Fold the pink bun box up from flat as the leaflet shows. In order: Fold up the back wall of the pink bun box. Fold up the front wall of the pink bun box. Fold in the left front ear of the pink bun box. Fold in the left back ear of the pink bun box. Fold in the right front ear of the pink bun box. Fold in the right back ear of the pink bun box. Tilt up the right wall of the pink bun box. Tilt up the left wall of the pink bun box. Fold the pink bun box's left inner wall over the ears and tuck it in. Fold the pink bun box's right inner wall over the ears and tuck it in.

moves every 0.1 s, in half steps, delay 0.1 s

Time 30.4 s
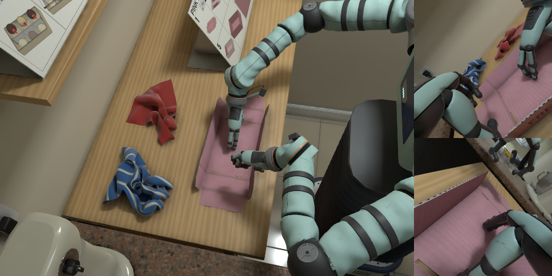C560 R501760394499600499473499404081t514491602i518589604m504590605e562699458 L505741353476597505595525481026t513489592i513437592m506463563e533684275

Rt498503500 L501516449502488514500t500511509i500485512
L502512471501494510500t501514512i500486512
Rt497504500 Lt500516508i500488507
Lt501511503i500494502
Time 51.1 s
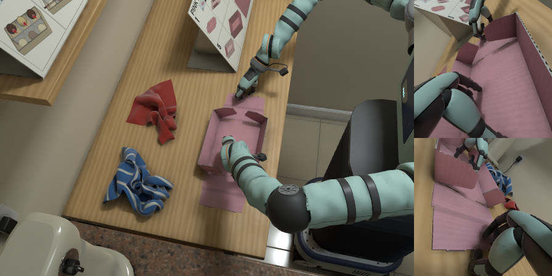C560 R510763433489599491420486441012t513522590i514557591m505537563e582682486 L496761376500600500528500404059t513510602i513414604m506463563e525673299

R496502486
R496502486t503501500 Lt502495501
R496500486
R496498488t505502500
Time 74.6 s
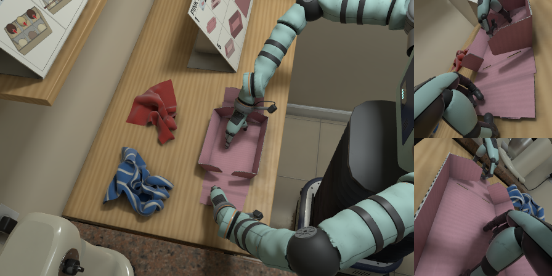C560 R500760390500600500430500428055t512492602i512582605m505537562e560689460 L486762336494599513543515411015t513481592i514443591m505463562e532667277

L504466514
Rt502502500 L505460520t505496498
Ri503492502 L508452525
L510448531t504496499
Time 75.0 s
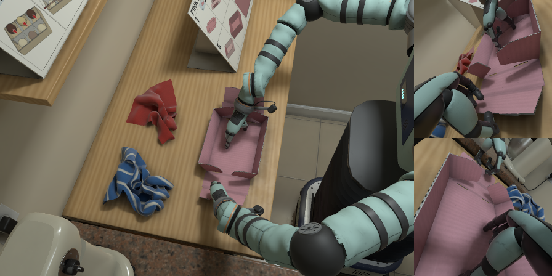C560 R500760390500600500430500428054t512492602i512582605m505537562e560689460 L486755338493599514543515411013t515479590i514443591m505463562e533661277

L512450545t503497499
L514456555
Rt502501500 L515464562t500499500
L516472566
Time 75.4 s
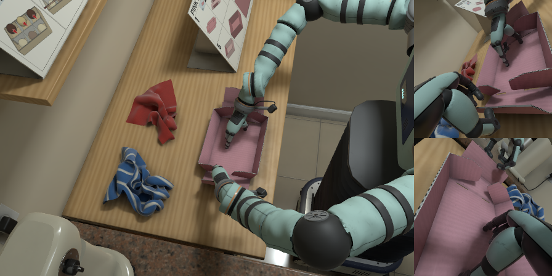C560 R500760390500600500430500428054t513493602i513582606m505537562e560689460 L488745347494599514543515411010t518476589i514443591m505463562e533653280

Rt503501500i503492501 L516484568t499500501
Ri502493501 L518494566t498500501
Rt503501501 L516504556
Rt504501501 L512506543t498501500
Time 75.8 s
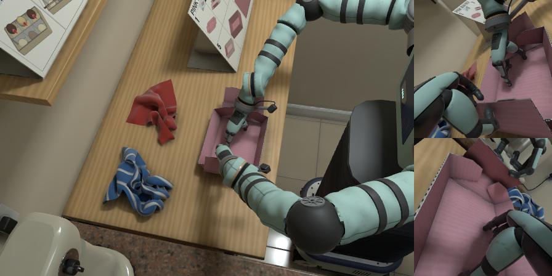C560 R500760391500600500430499428054t513492602i513582605m505537562e560689460 L492742362494599513543515411010t516476590i514443591m505463562e531654286

Ri502492502 L508504525
L503498508t499501500
L498484486t499501501
L493470467
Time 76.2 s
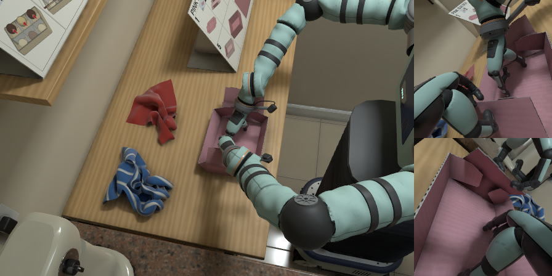C560 R500760391500600500431500428054t513493602i513582606m505537562e560689460 L493743368494599513543515411011t514477590i514443591m505463562e529657288

L488466445
L484466434
L482466434
Ri501493501 L488468443500496500500t500504500i499496500
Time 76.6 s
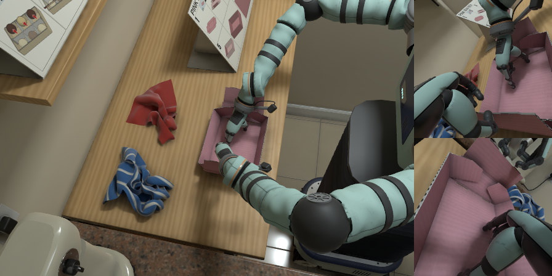C560 R500760391500600500431500428054t514493602i513582606m505537562e560689460 L491736357493599514543515411012t514478591i514443591m505463562e533647285

L501482462500482500500
Ri501494501 L513496478500472500500
L518500481498468500500t499506500i499494500
L517498479498466500500t500503500i500497500
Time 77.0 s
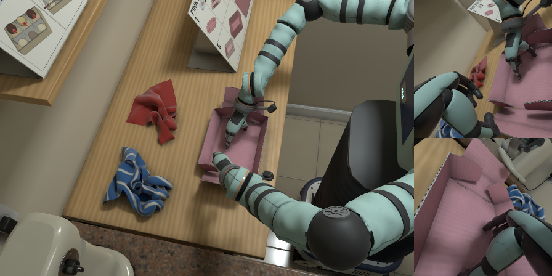C560 R500760390500600500431500428054t513493602i513582606m505537562e560689460 L490732348492599514553516417017t514481591i514440591m505463562e538646275

L515496480500466502500t498507500i499492500
L516496482502466502500t500503500i500497500
Ri502493501 L514498484500466502500t499507501i499493502
L516500484500466502500t500503500i499498500
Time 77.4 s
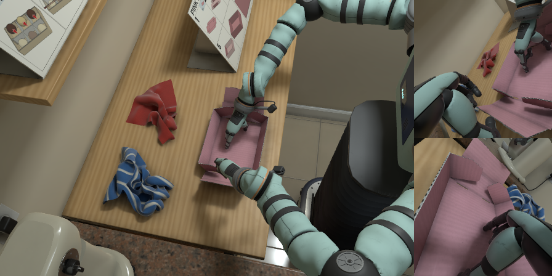C560 R500760390500600500431500428054t513493602i513582606m505537562e560689460 L494732344488599511573516433027t513488591i513433592m505463562e543656263

L516500482500468502500t500507505i500493506
L516502482500468500500t500503502i500497502
L516506484500466500500t500507507i500492508
Ri501492502 L516510484500466502500t500503503i500497502
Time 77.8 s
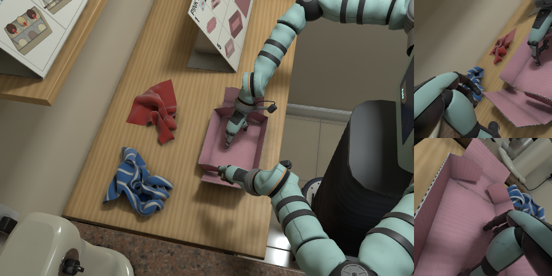C560 R500760390500600500431500428054t514493602i513582605m505537562e560689460 L496733339485599508587517454036t513494594i513427596m505463562e545660261

L516514484500466502500t500506507i500493508
L516512486500468500500t500503504i500498503
Ri502492501 L512510488500474500500t500507506i500493505
L509508491500482500500t501511503i501491501
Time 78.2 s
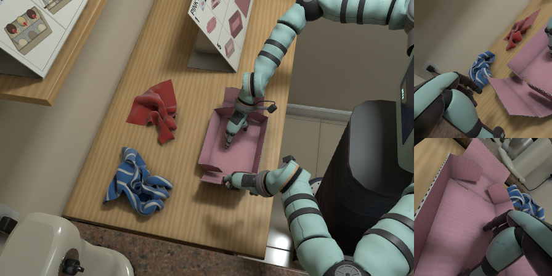C560 R500760390500600500431500428054t514493602i513582606m505537562e560689460 L500735335482598504596518478046t513500601i512420603m505463562e543663261

L505504495
Rt503501500 Lt500506499
Ri502492502
hold
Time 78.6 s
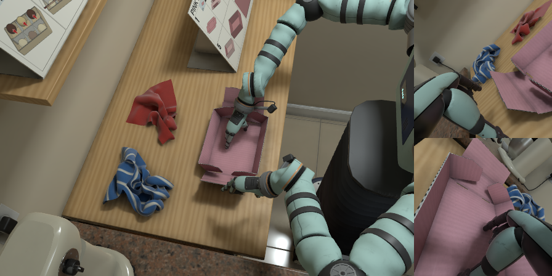C560 R500760390500600500431500428054t514492602i513582605m505537562e560689460 L501737334482598503597518485059t513510603i513412604m505463562e542665262

hold
hold
L500498498
L500500498
hold
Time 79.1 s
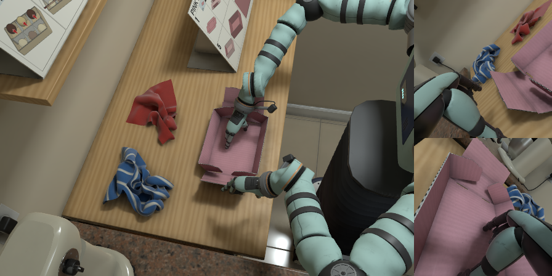C560 R500760390500600500431500428054t514493602i513582606m505537562e560689460 L501737334482598503597518485061t513511603i513412604m505463562e542665262

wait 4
Li501499500m500499510
Ri502493501 Li503498500m499488529
Li504498500m498463540
Lm499451532
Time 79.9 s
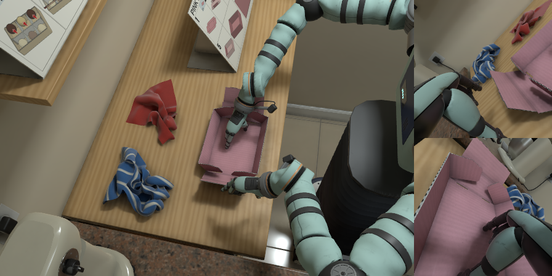C560 R500760390500600500431500428054t514493602i513582606m505537562e560689460 L501737333482598503597518485061t513511603i514412604m505463574e542665262

Lm500462515
Lm500477502
Ri501492502 Lm500490499
hold
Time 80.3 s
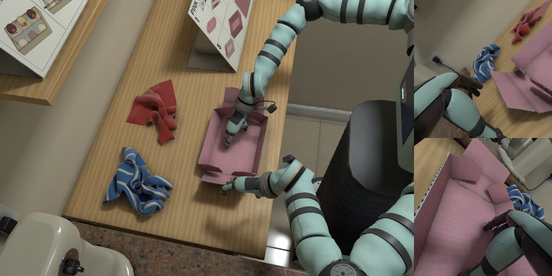C560 R500760390500600500431500428054t514493602i513582605m505537562e560689460 L501737333482598503597518485081t513511603i517411604m504416606e542665262

L502502502m500498500
Ri502492501 L502522502500500502500
L505542505501498506500e486530512
L508548513501498510500e479538523
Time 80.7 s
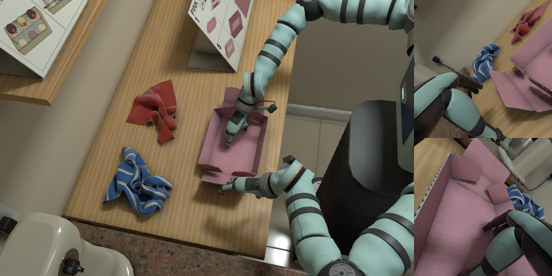C560 R500760390500600500431500428054t514493602i513582606m505537562e560689460 L501739334482598503597519485081t513511603i517411604m504410605e542666262

L509540523502496514500e478550527
L515522532501496524500e478558531
L520502542503496532500
L525494549504496530500
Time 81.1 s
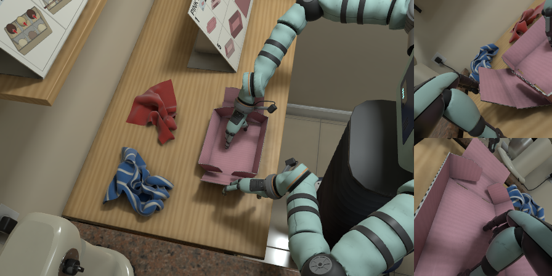C560 R500760390500600500431500428054t514492602i513582605m505537562e560688459 L502747338470595503595530488081t513511603i517410604m504411605e537677268

L524494553504496526500
L518494556503494522500i501501500e493582548
L510496557500492516500e504590544
L494498543499494510500e507566533
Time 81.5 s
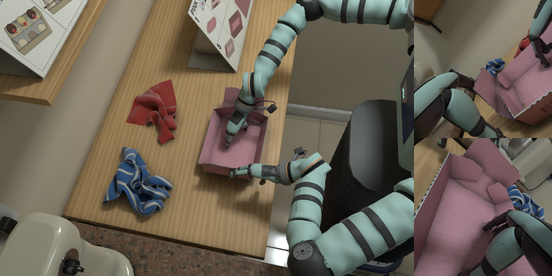C560 R500760390500600500431500428054t514492602i513582605m505537562e560688459 L506746349452588504587548492081t513511603i517411604m504411605e534692277

L480498529501498508500e499526522
Ri501492502 L477498520501504506500
L478496515501510504500
L488498512501514504500
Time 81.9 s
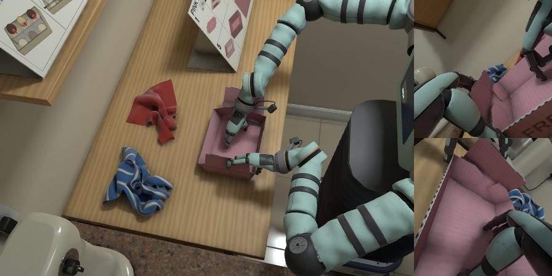C560 R500760390500600500431500428054t514493602i513582605m505537562e560688459 L503746357447585503584553494081t513511603i518411604m504411605e534700283

L495498511501520504500t500498501
Ri501492501 L499498510500528500500t501498501
L499498510499532496500i500501500e492446485
Ri501493501 L501498508499528494500t501497501i500502500e492448489
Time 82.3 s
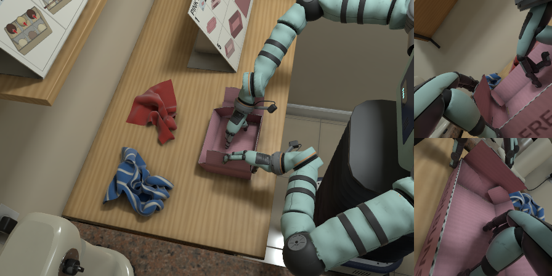C560 R500760390500600500431500428054t514493602i513582606m505537562e560688459 L501746359446583511581555481081t512512603i518411604m504411605e533694282

L501500508499524494500i500503501
L501500508497522492500t501496501i501504501
Ri501492501 L499500508497522490500i501505502
L499500508496518488500t502496501i501506502
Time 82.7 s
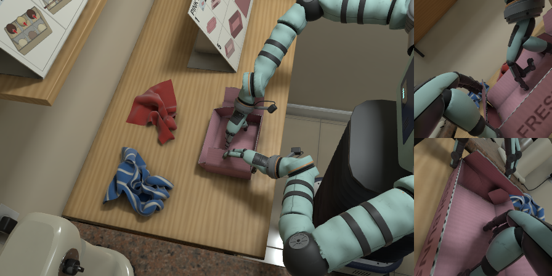C560 R500760390500600500431500428054t514493602i513582605m505537562e560688459 L502746361453586520579551465081t512512603i517413604m504411605e532685279

L499502506494514487500i501506501
Ri502492502 L499502508492514487500i501506501
L499504508490514485500e493464511
L497508508487512478500i501504501e489454524
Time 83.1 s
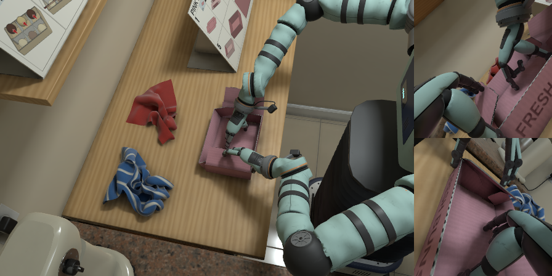C560 R500760390500600500431500428054t514492602i513582605m505537562e560688459 L502747363463591521578542454081t513511603i517418605m504411605e531678279

L495512509482510472500t500497501i501504501
L495514509480506471500i501504501
L495510507482500474500t499497500
L497506505490498483500i500503501
